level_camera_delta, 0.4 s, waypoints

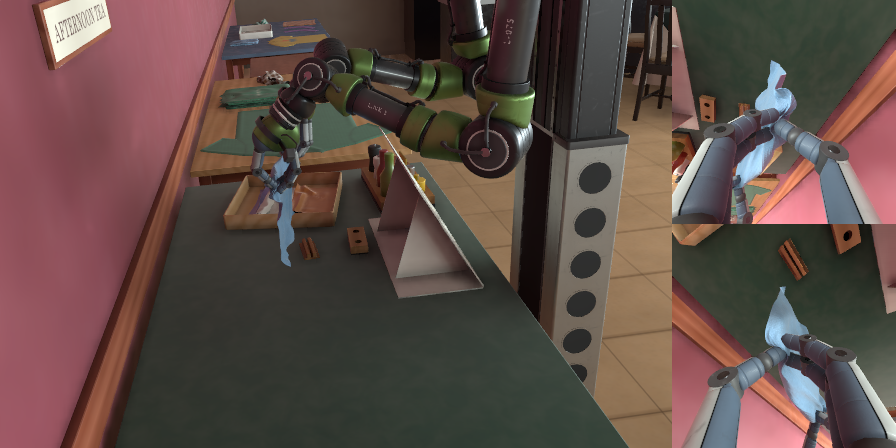R -141 459 1355, -22 97 -12, 92 17 -35, 0, tips 0 -6 142, 12 5 144, -12 6 144. L -161 457 1183, -19 96 22, -94 -11 -33, 0, tips 0 -2 143, 12 -14 146, -12 -18 145. Base. Camera 743, -3 42 90, 100 7 0

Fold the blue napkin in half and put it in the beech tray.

R500500500500500500500t500510495i500492496m500491496 L500500499500500500500t500487492i500514495m500508498 B500458500
